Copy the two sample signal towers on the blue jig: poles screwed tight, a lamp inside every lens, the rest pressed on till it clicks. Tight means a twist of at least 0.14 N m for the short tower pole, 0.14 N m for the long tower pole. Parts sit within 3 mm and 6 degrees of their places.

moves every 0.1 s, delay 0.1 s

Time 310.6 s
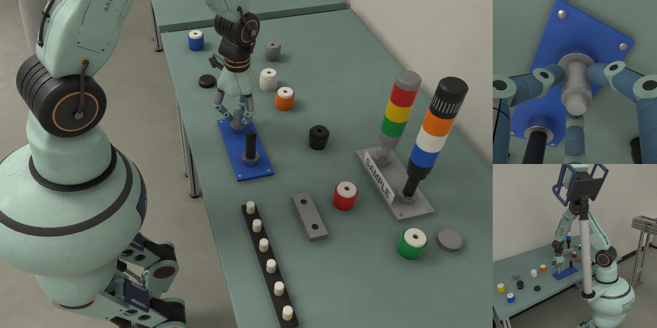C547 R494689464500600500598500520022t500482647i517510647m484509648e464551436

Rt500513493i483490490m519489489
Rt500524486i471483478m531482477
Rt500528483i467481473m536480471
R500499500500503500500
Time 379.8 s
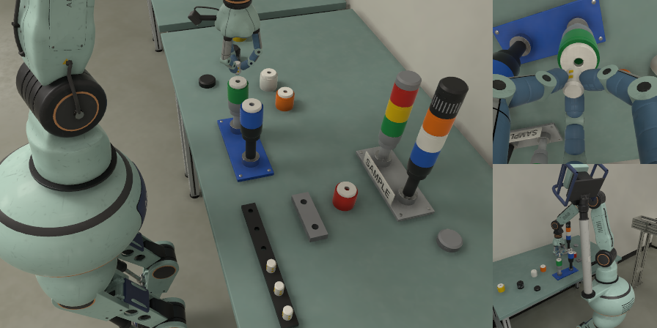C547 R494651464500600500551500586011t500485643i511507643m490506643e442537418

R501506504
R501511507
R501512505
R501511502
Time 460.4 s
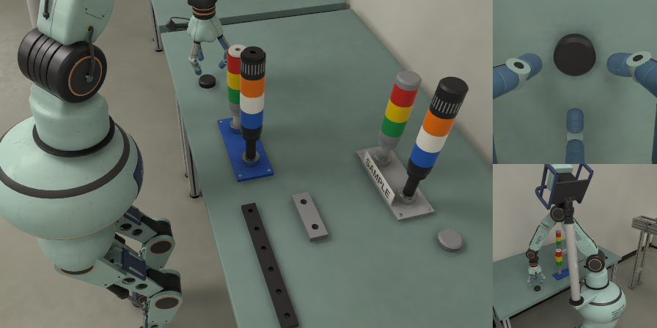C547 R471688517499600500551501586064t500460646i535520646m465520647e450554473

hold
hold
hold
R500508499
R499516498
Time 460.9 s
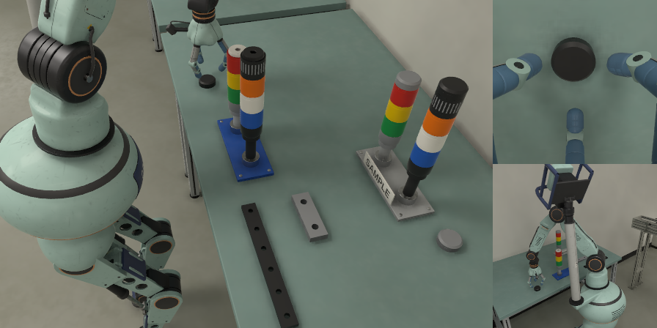C547 R471689517499600500551500586064t500460646i535520646m465520647e451554474

R499519498
R500519499
R500515500
R500510501
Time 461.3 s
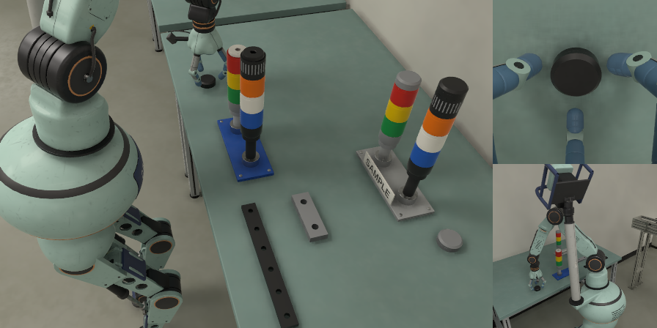C547 R471697517499600500551500586064t500460646i535520646m465520647e453559478

R500504501
hold
hold
Rt500504500i496498500m504497500
hold
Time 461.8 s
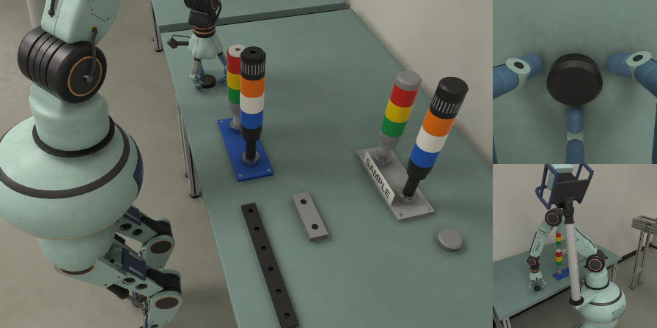C547 R471699517499600500551500586064t500460646i535520646m465520647e454560479

Rt500504500i496498500m504497500
Rt500504500i496498500m504498500
Rt500504500i496498500m504498500
Rt500504500i496498500m504498500
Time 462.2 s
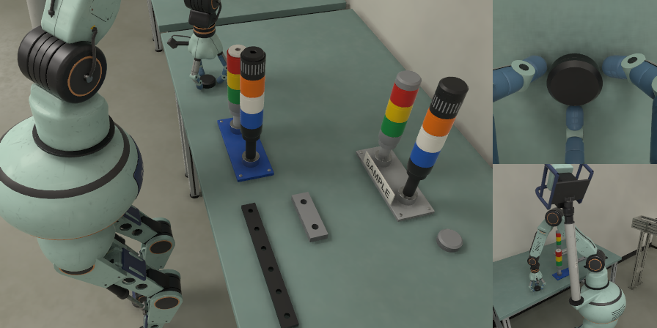C547 R471699517499600500551500586054t500465646i530517646m470517646e454560479

Rt500504500i496498500m504498500
Rt500504500i496498500m504498500
Rt500505499i493496498m508496498
Rt500518493i477487489m523486489
Rt500529485i464479476m536479476
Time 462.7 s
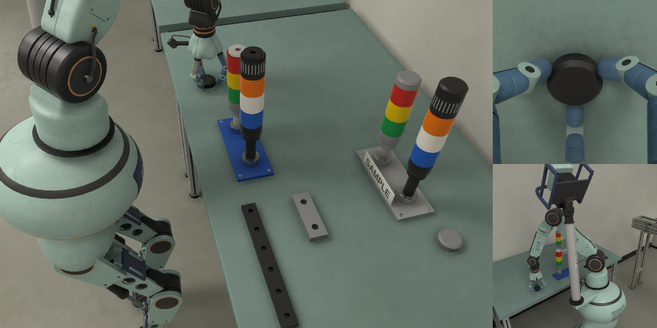C547 R471699517499600500551500586044t500469646i526515646m474515647e454560479

Rt500532483i461478473m539477472
R500499500i463478474
R499491500
R499481499500500499500
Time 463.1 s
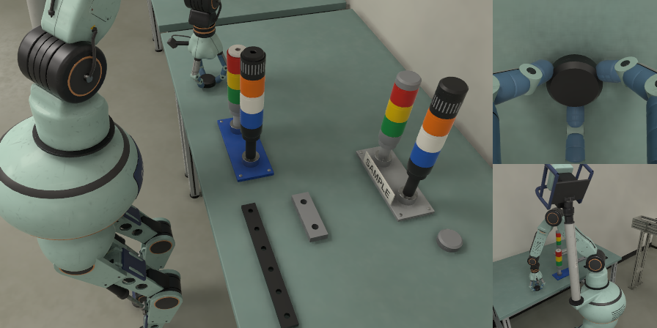C547 R471699517499600500551500586042t500471645i525515645m475515646e454560479

R500468496
R502457493
R503450488
R503447483
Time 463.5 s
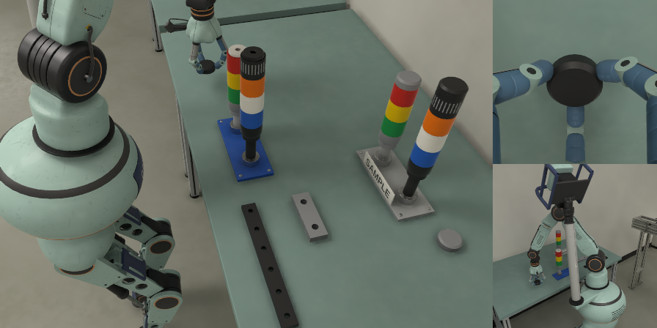C547 R471683515501600501551499586042t500471645i525515645m475515646e449552471

R504449479
R507453476
R510456473
R513457471
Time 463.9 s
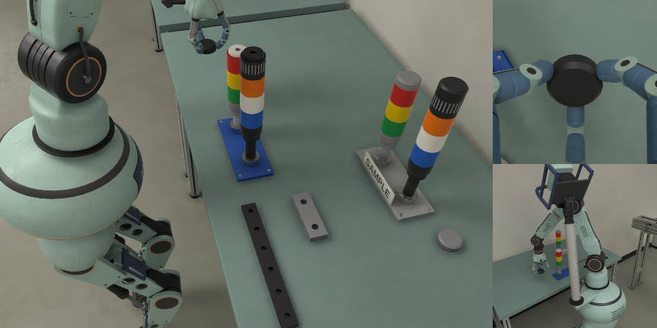C547 R474662505501600501551499586042t500471645i525515645m475516646e440541453

R513458468
R513459465
R513462464
R514464465
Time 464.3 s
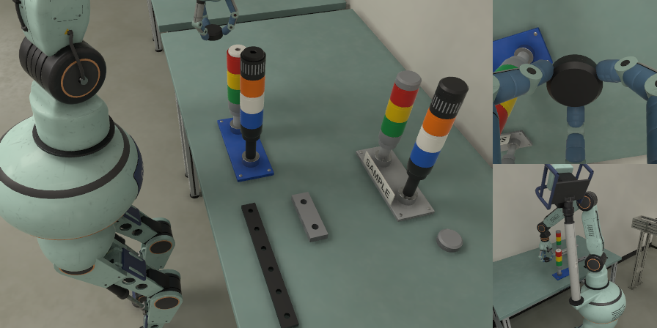C547 R479644491500600501551499586042t500471645i525514645m475516646e431535437

R516466464
R517469463
R518469460
R517469457i463479474m537475472
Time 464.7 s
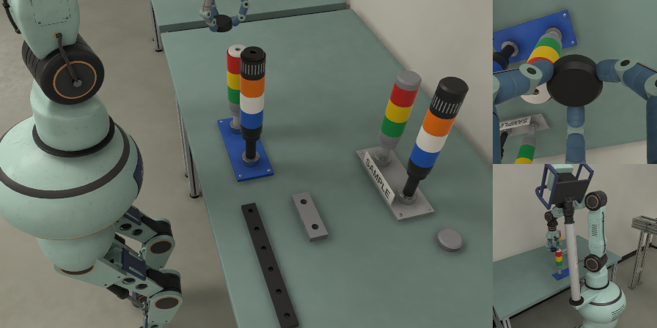C547 R486629475500600501551499586042t500471645i525514645m475516646e421533428

R517471456
R518474454
R519478452
R520482450
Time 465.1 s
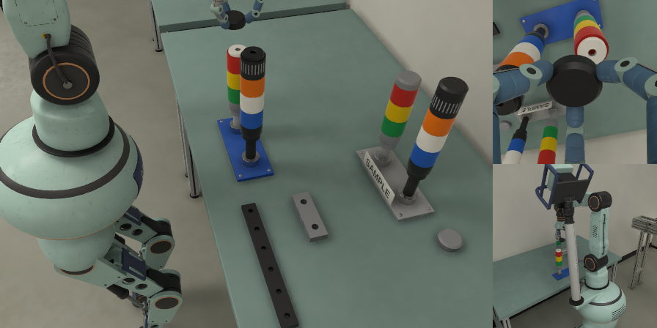C547 R494616453500600501551499586042t500471645i524515645m474515646e413533427

R519489454
R516497461
R511506474
R507510486
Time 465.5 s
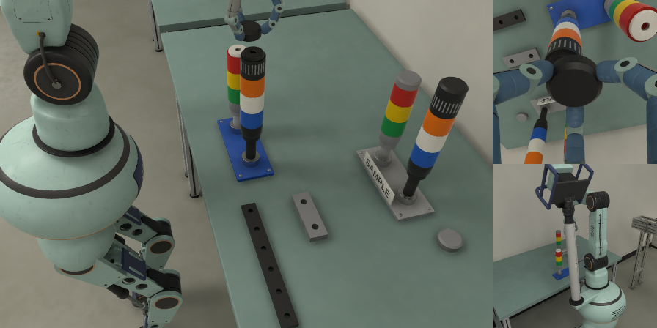C547 R500613437500600501551499586042t500471645i524515645m474515646e415533430

R503507494
R501503498
hold
hold
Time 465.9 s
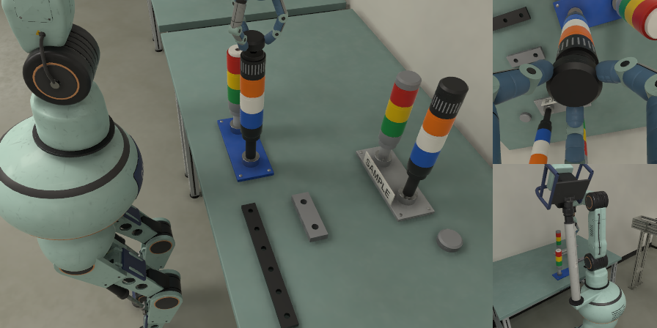C547 R501616435500600500551500586042t500471645i524515645m474515646e417533430

R502507502
R503513503
R502512502
R501509500
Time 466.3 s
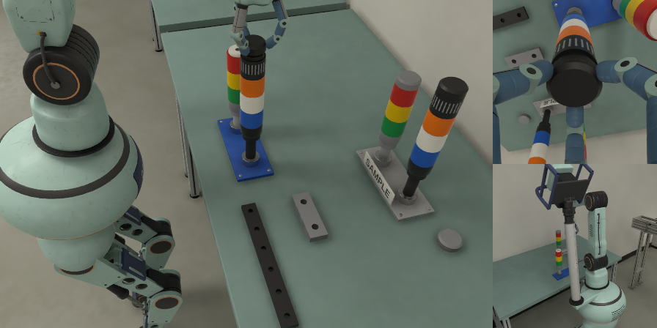C547 R502620436500600500551500586042t500471645i524515645m474515646e419533430

R500506499
R500506499
R500506500
R500506500
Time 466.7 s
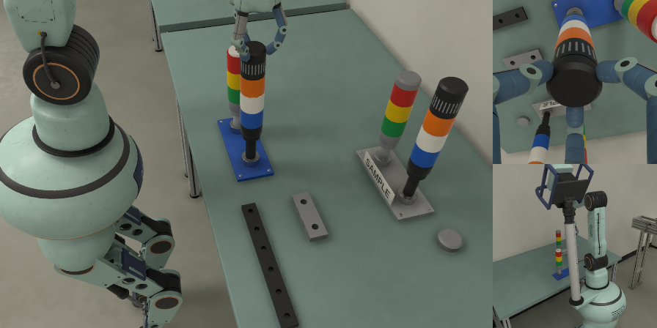C547 R502622436500600500551500586042t500471645i524515645m474515646e419533430

Rt500530485i464479476m538476472
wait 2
R501504500t500516494i480488491m521486490
Rt500500499i499500500m501500500
R500503500t500498500i501501500m498501500
R500501500t500497500i503502500m497502500
R501493500500497501500t500492501i507504500m493504500
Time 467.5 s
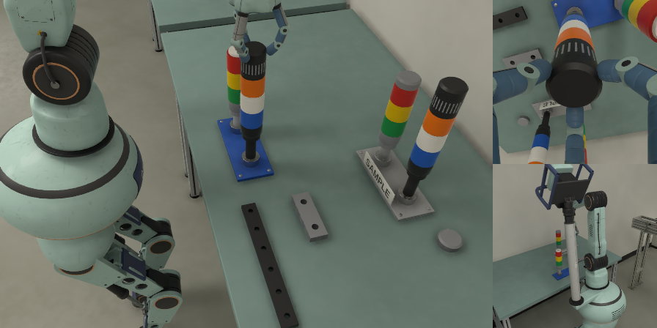C547 R502622436500600500551500586046t500469645i526516645m473516646e420533430

R503482500500494501500t500491501i509505501m492504500
R511473502500494500500t500494501i507503501m495503500
R521471506500494500500i503501501
R535478509500493501500
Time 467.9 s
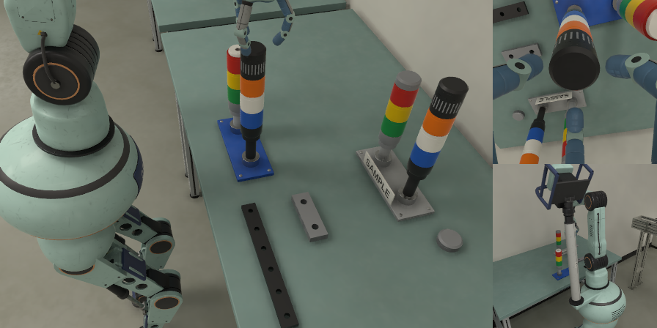C547 R504615436500600500545500589063t500460646i534520646m466520646e420533430

R545487512500493500500
R546497512500493500500
R539503510500493500500
R526508507500493499500
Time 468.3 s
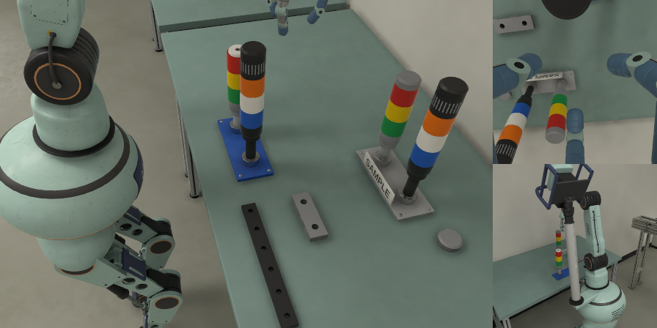C547 R524609441499600500534501594064t500460646i534520647m465520646e440537432

R514509504500493499500
R505506502
hold
hold
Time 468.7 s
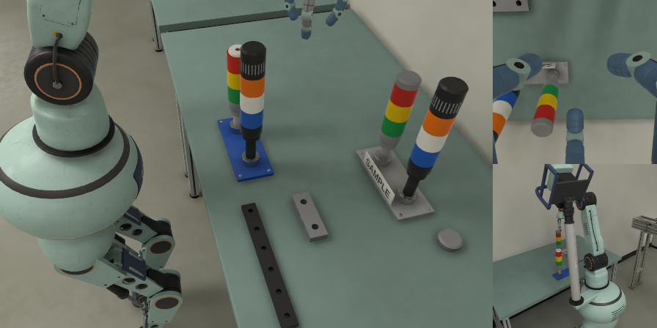C547 R529612443499600500527501596064t500460646i534520647m465520646e444539433

hold
B500499500
B500496500
B500492500
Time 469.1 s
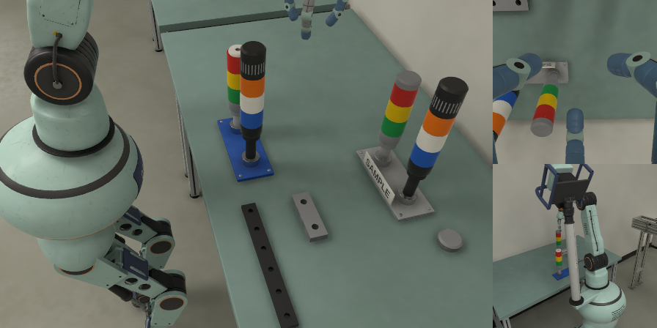C547 R529612443499600500527501596064t500460646i534520647m465520646e444538433

B500488500
B501484500
B501480500
B501477499
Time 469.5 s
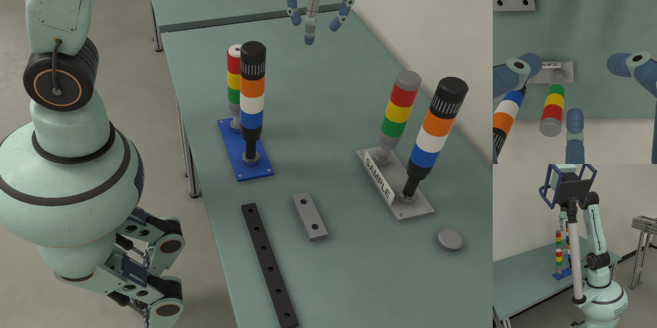C547 R531612437500600500527501596064t500460646i534520647m465520646e445538428

B500474499
B500471500
B501468500
B501466499
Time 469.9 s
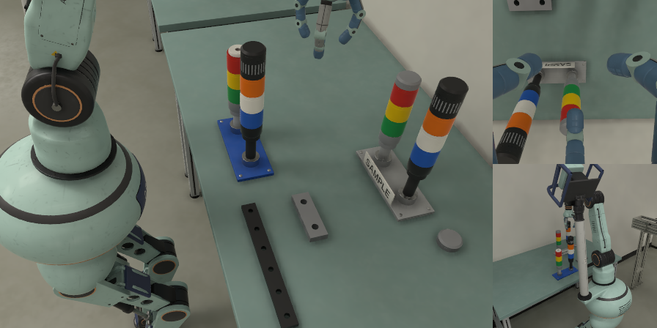C547 R534612425499600500527501596064t500460646i534520647m465520646e448538417

B501465499
B501464500
B501462500
B501462499
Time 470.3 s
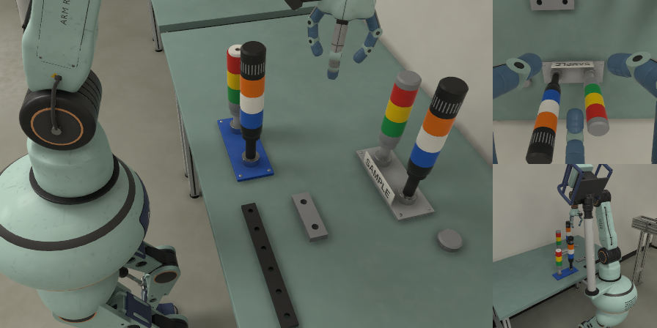C547 R539612408499600500528501596064t500460646i534520647m465520646e453538398

B501462499
B501463499
B501464500
B501465500
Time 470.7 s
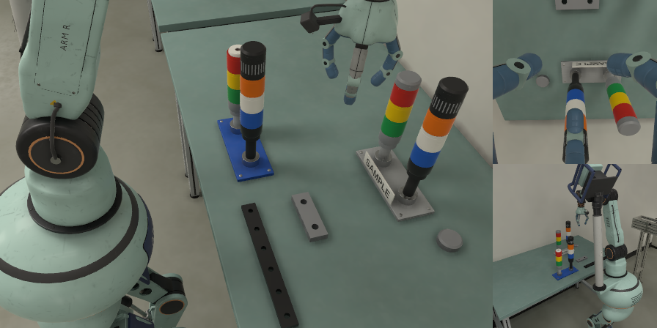C547 R543612394499600500528500596064t500460646i534520647m465520646e457538386

B501467500
B501470499
B501472499
B500475500
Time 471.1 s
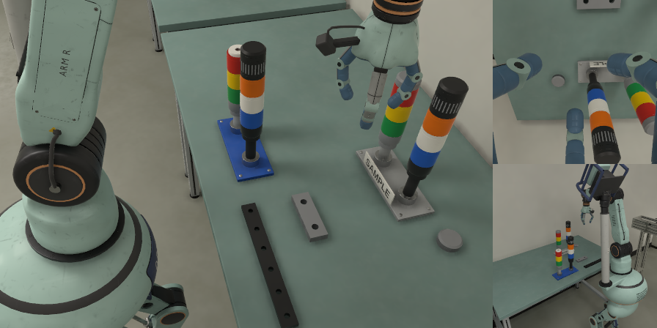C547 R546612380499600500528500596064t500460646i534520647m465520646e461538372

B500479500
B500483500
B501486499
B501490500
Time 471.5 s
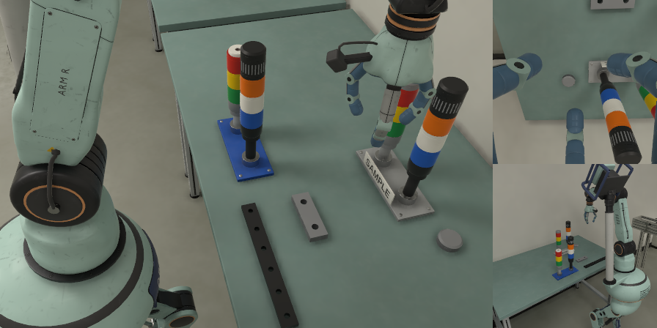C547 R548612371499600500528500596064t500460646i534520647m465520646e463538363

B500494500
hold
hold
hold
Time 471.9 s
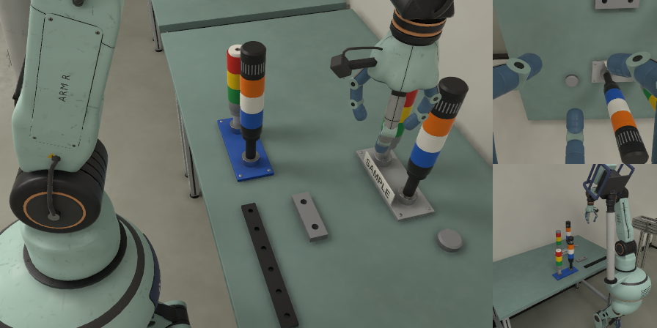C547 R549612369499600500528500596064t500460646i534520647m465520646e464538360

hold
hold
hold
hold
R506505501
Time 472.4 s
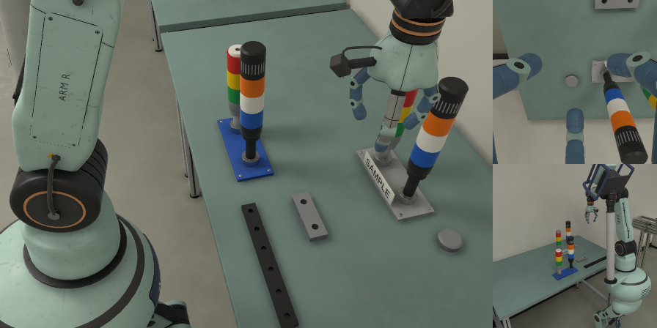C547 R549612369499600500528500596064t500460646i534520647m465520646e464538360

R514511502
R524521505500500499500
R532531506
R534538505
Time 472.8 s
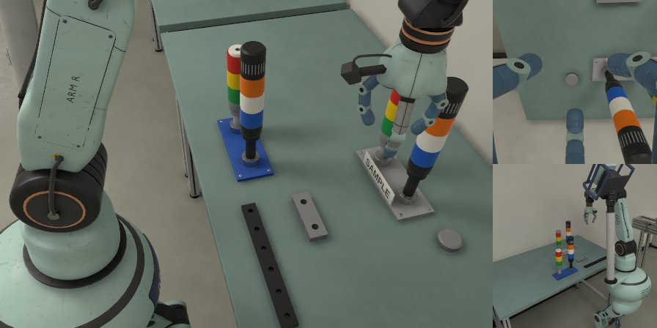C547 R557619371500600500528500596064t500460646i534520647m465520646e474543361

R533540504
R532540504
R532540505
R532542505
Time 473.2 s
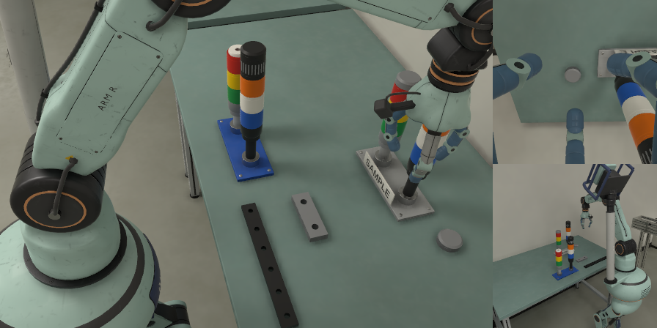C547 R569634373500600500528501596064t500460646i534520647m465520646e486550363

R533545505
R533545506
R533543507
R533543506
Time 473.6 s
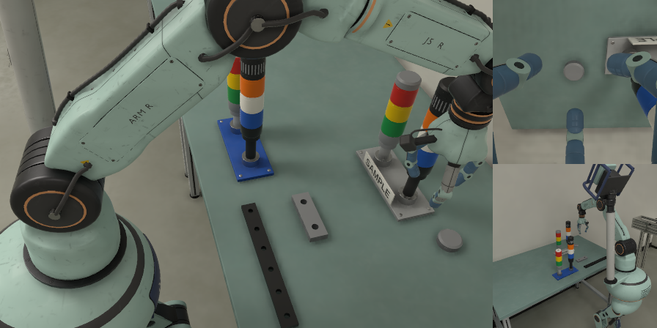C547 R583652375499600500528501596064t500460646i534520647m465520646e501564365

R532544504
R530544505
R528543506
R524539506
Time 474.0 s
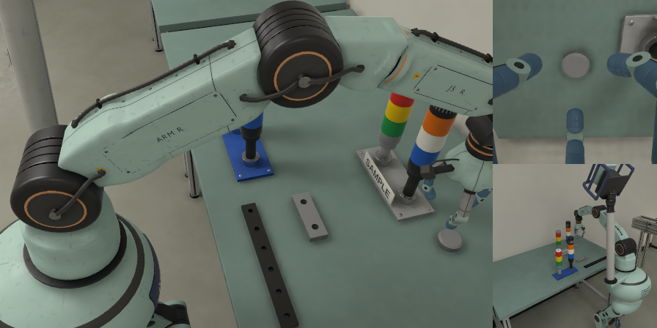C547 R597671377499600500528501596064t500460646i534520647m465520646e515584367

R519535505
R513526504
R508518502
R503509501
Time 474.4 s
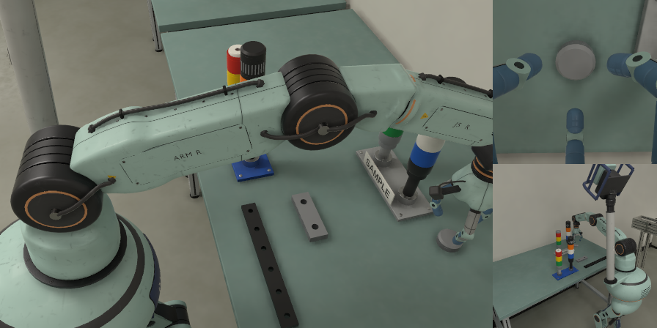C547 R606687380500600500528501596064t500460646i534520647m465520646e522604368

R501504500
hold
hold
R500507500
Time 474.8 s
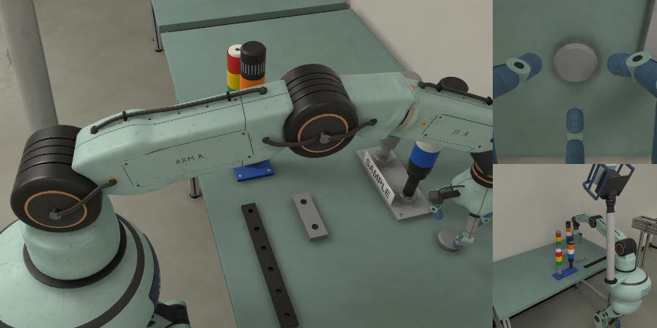C547 R606689380500600500528500596064t500460646i534520647m465520646e523605368

R501515500
R501521502
R501521503
R501517501
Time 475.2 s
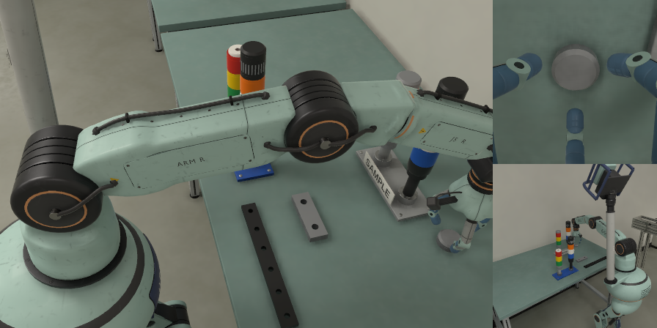C547 R607695380500600500528500596064t500460646i534520647m465520646e524610369

R500512499
R500506499
hold
hold
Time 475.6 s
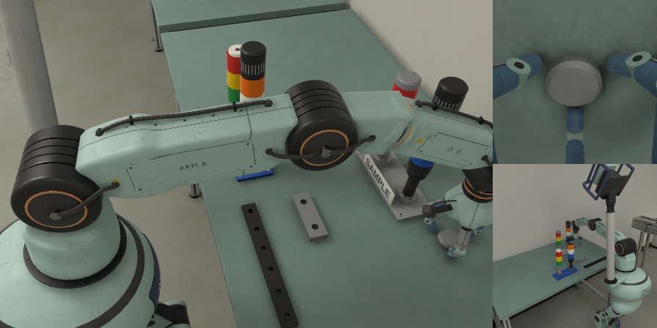C547 R607700380500600500528500596064t500460646i534520647m465520646e524612369

Rt500505500i496498500m504498500
hold
Rt500505500i496497500m504498500
Rt500505500i496497500m504498500
Rt500504500i496497500m504498500
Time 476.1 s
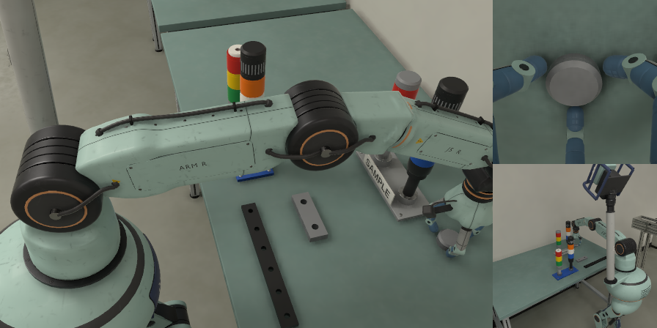C547 R607700380500600500528500596056t500465646i531518647m469519646e524612369

Rt500504500i496498500m504498500
Rt500504500i496498500m503497500
Rt500499500i499500500m503497500
Rt500506498i491495497m508495498
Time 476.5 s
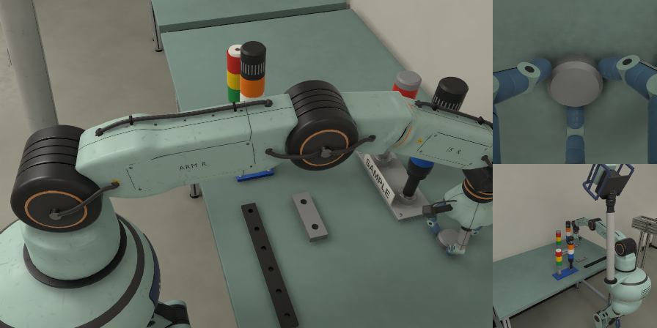C547 R607700380500600500528500596047t500469647i527516647m472516646e524612369

Rt500520492i475486488m524487489
Rt500531485i463479476m536480477
Rt500533483i461478472m539478473
R500499500
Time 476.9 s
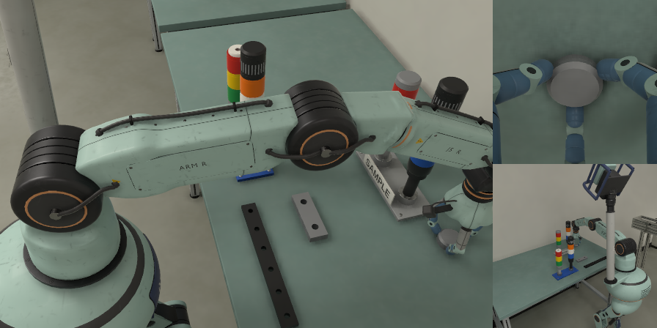C547 R607700380500600500528500596043t500471646i525515646m474515646e524612369

R498491500t500531484
R494481499501500501500
R482470500i462477473
R470464500
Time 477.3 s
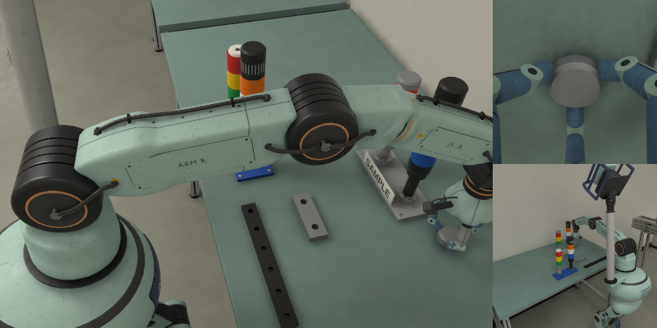C547 R606696380500600500528500596042t500472645i525515646m474515646e523608368

R461460502
R457462503
R458462503
R459462503
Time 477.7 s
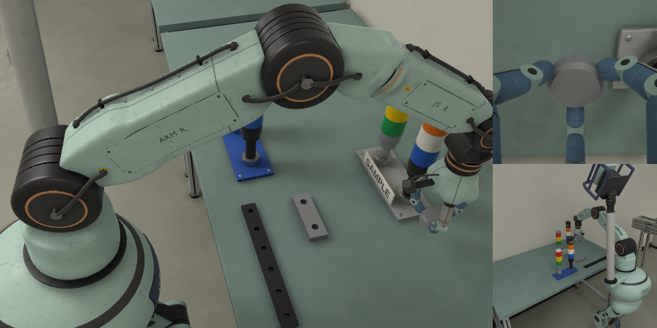C547 R590680381500600501528499596042t500472645i526514646m475515646e512580368

R460462507
R460463511
R460464513
R460465513
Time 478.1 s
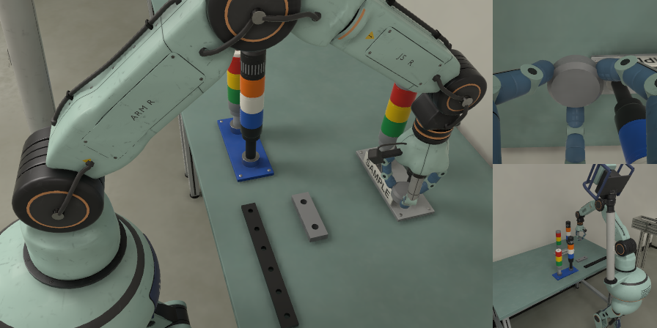C547 R570661384501600501528499596042t500472645i526514646m475515646e493556368

R460466515
R461466518
R460464520
R460464520i461479472
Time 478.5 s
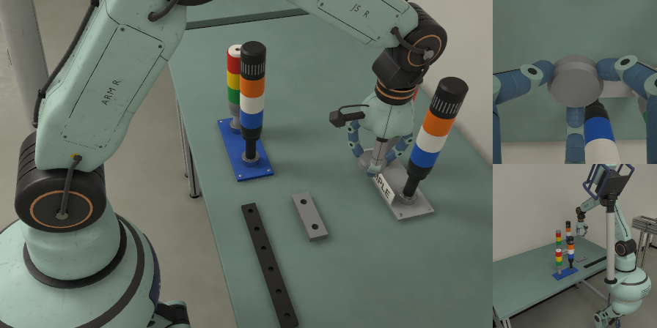C547 R555648390500600500528499596042t500472645i526514646m475515646e480547368

R462465522
R463466524
R464468526
R465470528
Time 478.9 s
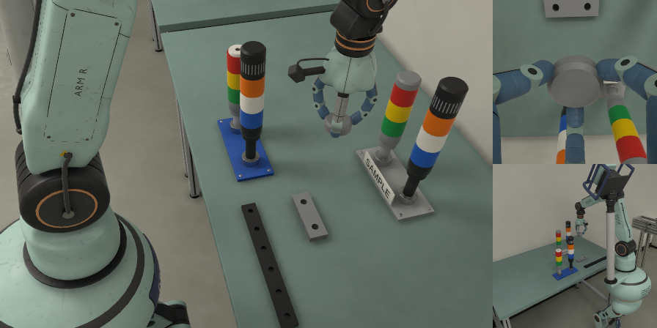C547 R538633399500600500528500596042t500472645i525514646m474515646e464539366

R466471530
R467471533
R468473535
R467475538m539479474
